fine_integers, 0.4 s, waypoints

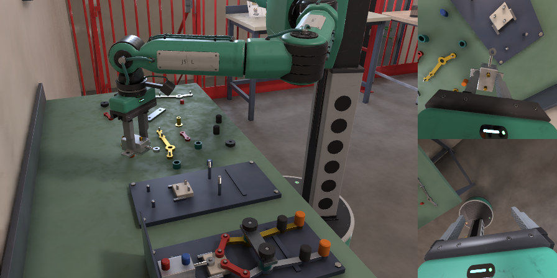R 456 -321 1143, -1 0 -100, -9 -100 0, 110. L 598 584 974, 0 0 -100, 55 84 0, 37. Base. Camera 471 1393 1397, -5 -88 -47, -100 6 0
45580,-32077,114342,-31370,1420,91,11000,59811,58443,97389,8991,30078,-6,3748,0,0,0

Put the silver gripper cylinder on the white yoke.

45581,-32094,114341,-31378,1233,85,11000,56635,66638,96942,-665,31400,41,0,-18,90,2
